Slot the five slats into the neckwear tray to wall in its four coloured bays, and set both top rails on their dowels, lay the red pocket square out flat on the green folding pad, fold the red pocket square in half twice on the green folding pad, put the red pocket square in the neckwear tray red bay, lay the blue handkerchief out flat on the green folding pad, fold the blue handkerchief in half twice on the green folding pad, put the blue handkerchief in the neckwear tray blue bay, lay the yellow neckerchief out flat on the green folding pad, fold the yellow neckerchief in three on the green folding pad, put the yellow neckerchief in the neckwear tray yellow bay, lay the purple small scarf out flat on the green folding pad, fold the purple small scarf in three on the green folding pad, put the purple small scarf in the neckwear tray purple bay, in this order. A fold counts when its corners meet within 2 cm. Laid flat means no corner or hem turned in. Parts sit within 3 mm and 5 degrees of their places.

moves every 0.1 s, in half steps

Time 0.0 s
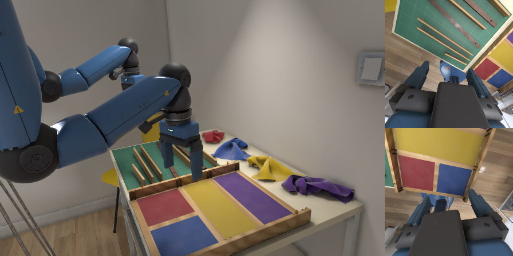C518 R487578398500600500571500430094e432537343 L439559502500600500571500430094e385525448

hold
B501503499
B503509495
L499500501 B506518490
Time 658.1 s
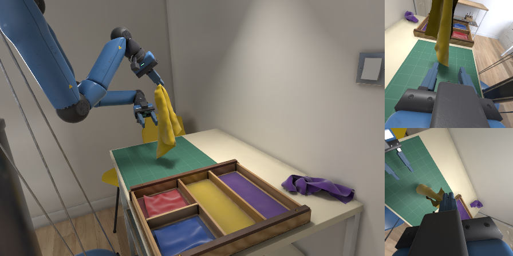C518 R465539515552581528584446503002e404542445 L445587537537541417409500459050e364543536

R497500497493488496500 L503498500499502499500
R496500499491484495500 L503496500
R496500499490482493500 L504496501
R494500497487482494500 L504496501
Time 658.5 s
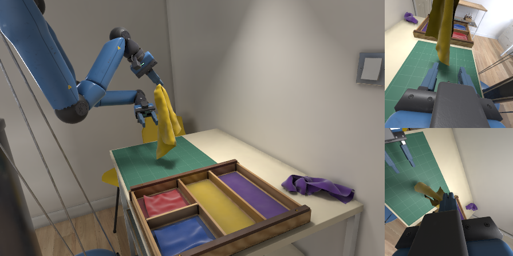C518 R464539515552581529581443516002e403542444 L445586537536540416408500460050e365542536

R494498495487482494500 L504496501
R496498496488482492500 L504496501
R496500496490482493500 L504496501497500500500
R496500496488482495500 L503496500
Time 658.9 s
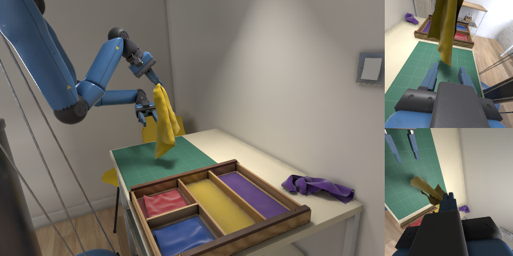C518 R463539514552581528574441532002e403542444 L446585538536540416408500460050e366542537

R496500496487482494500 L503496500
R494500497487482494500 L504496501
R494500497488480495500 L503496503
R496500496490480493500 L501496501499500499500
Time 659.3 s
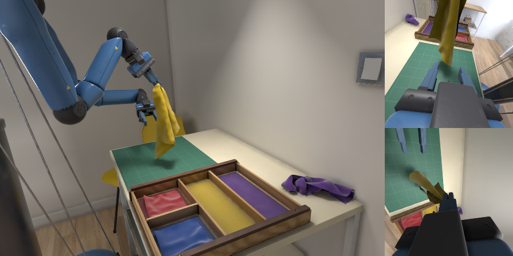C518 R462539514551581528566442548002e402542443 L447585538536539416408499460050e367542537

R496498496488482492500 L504496501
R494498497488482492500 L504496501
R494500497488482495500 L504496501
R494500497488482495500 L504496501
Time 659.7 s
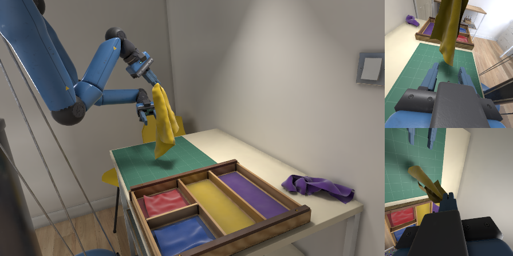C518 R461539513552581528556443560002e401543442 L448584538537539415408500460050e367542538

R496500496487480494500 L504496501499500499500
R496500496488480492500 L503496500
R494500497488482492500 L503496500
R493498496488482495500 L504496501
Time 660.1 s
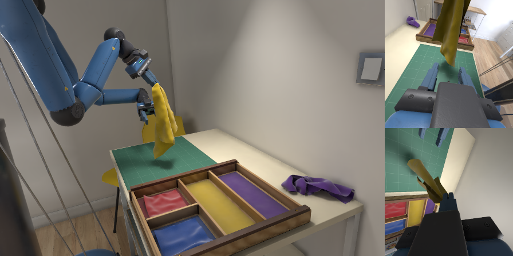C518 R460539512552581528542447574002e401543441 L449583538537538415408500460050e368541538

R493498496488482495500 L504496501
R496500496490482493500 L503496500499500499500
R497500497490484493500 L503496500
R497498497491486495500 L503496500
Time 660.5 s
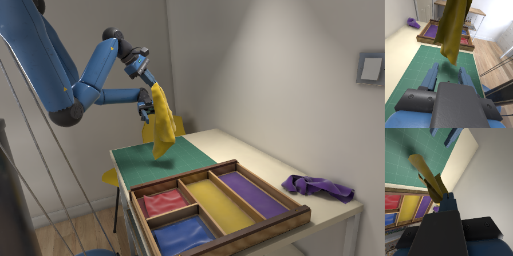C518 R459539511551581529531452582002e400543441 L449583539537537415408500460050e369541539

R499498499493490496500 L501498501
R499500499494492497500 L501498501
hold
hold
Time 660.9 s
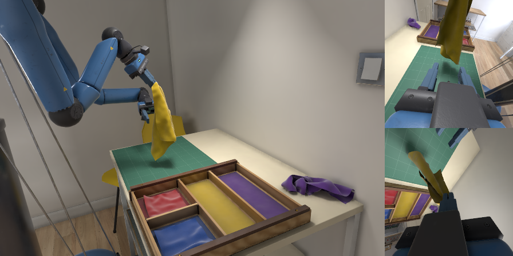C518 R459539511551581528523455586002e400543441 L450582539537537415408500460050e369541539

hold
hold
hold
hold
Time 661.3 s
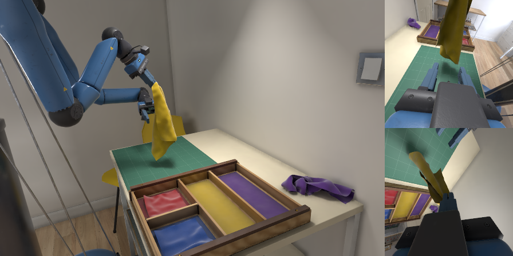C518 R459539511551581528523455586002e400543441 L450582539537537415408500460050e369541539

hold
hold
hold
hold
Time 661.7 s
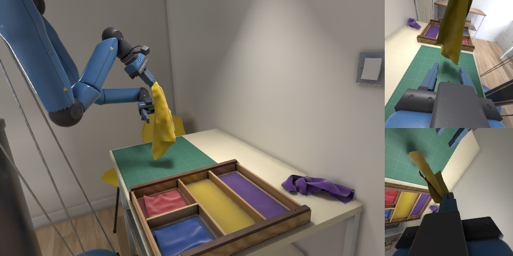C518 R459539511551581528524455586002e400543441 L450582539537537415408500460050e369541539

hold
hold
hold
hold
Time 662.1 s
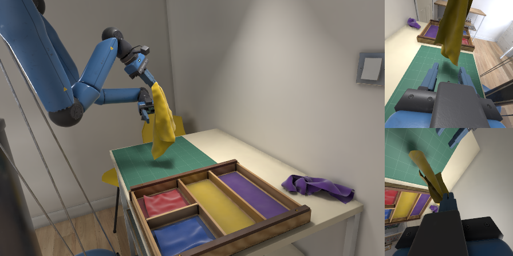C518 R459539511551581528524455586002e400543441 L450582539537537415408500460050e369541539

hold
hold
hold
hold
hold
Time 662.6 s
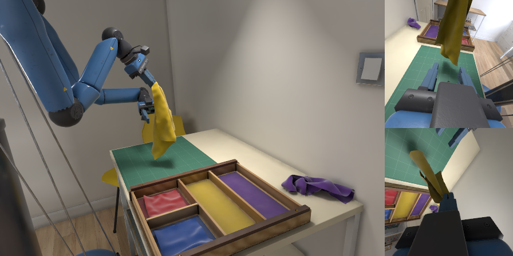C518 R459539511551581528524455586002e400543441 L450582539537537415408500460050e369541539

hold
hold
hold
hold
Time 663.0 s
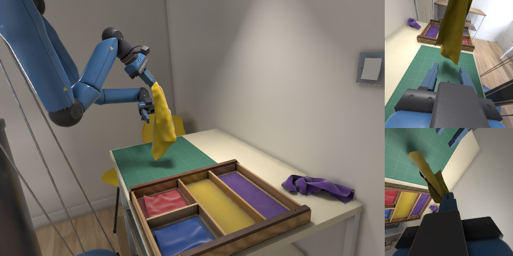C518 R459539511551581528524455586002e400543441 L450582539537537415408500460050e369541539

hold
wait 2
R499500499500496500500
R499500499499494499500
R501498499499492499500
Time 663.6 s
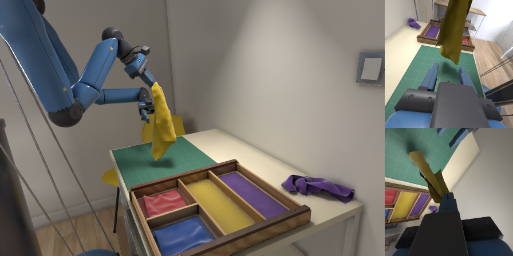C518 R459539511551581529521455587002e400543440 L450582539537537415408500460050e369541539

R501498499497488497500
R501500499497486497500
R501500499498486496500
R501500496498486496500
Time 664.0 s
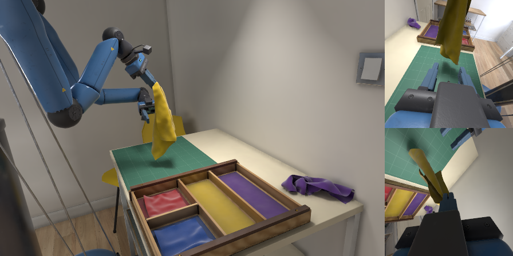C518 R459539511550580533512457589002e400544439 L450582539537537415408500460050e369541539

R501500496497486497500
R501498499497486497500
R501498499497486497500
R500500497497486497500
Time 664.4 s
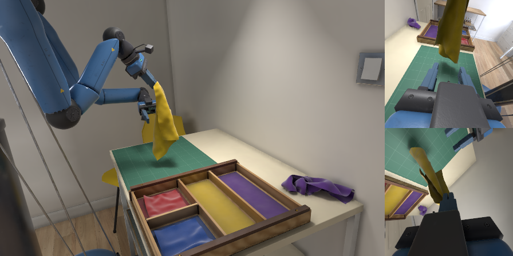C518 R459539510548580536501458591002e400544437 L450582539537537415408500460050e369541539

R500500497497486497500
R500500497497486497500
R500500497497486497500
R500500497497486497500
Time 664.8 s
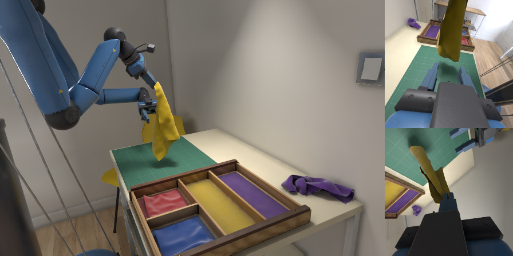C518 R459539510545580539490461591002e400544436 L450582539537537415408500460050e369541539

R503500497497486497500
R501500499497486497500
R500498497497486497500
R500498497497486497500
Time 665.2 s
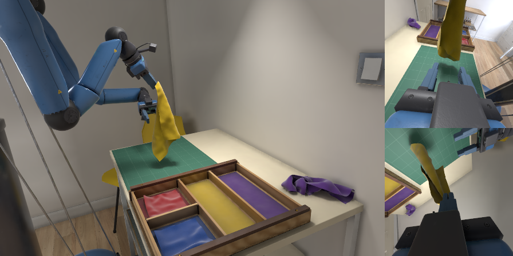C518 R460539509542580542480463591002e400544435 L450582539537537415408500460050e369541539

R501500499496486496500
R501500499497486497500
R500500497497486497500
R501500496498486496500
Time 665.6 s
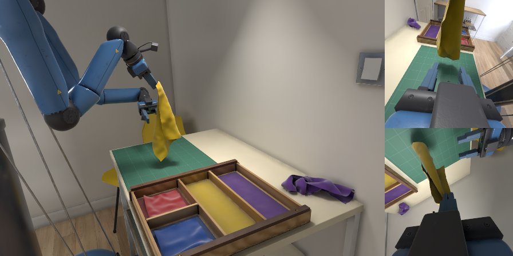C518 R460539509539580544469466589002e400544434 L450582539537537415408500460050e369541539

R500500497498486496500
R500498497497486497500
R500498497497486497500
R501500499497486497500
